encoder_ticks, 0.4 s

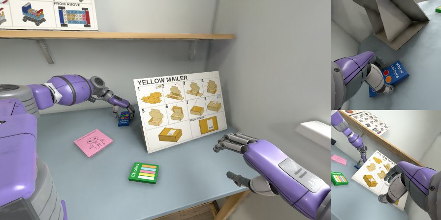R joints 78 34 -43 138 56 -51 11, 408 78 142, 22 60 -77, 26 72 64, 48, tips 15 16 124, 21 78 125, 4 78 125, -13 79 122. L joints 114 98 -89 68 132 -67 -75, 387 604 14, 0 0 -100, -83 56 0, 51, tips 15 -14 124, 21 -80 125, 4 -80 125, -12 -80 122. Torso joints 262. Base. Head 46 31. Camera 191 64 387, 60 61 -52, 72 -70 0
2931,2429,1559,3621,2691,1466,2175,48,15,16,124,21,78,125,4,78,125,-13,79,122,3349,3168,1034,2827,3548,1286,1197,51,15,-14,124,21,-80,125,4,-80,125,-12,-80,122,262,0,0,2048,2569,2406

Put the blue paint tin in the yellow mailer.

2931,2430,1559,3621,2691,1465,2175,48,15,16,124,21,78,125,4,78,125,-13,78,122,3350,3171,1042,2829,3541,1279,1203,35,16,-32,121,21,-67,123,4,-75,124,-12,-79,121,262,0,0,2048,2568,2406
